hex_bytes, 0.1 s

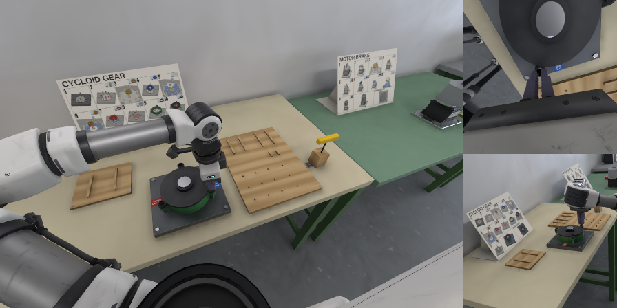R -59 456 321, 0 100 -1, -22 1 98, 8. Base. Camera 535, 0 72 70, 100 0 0

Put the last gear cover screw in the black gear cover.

7FA80081B800800800FFF800800800
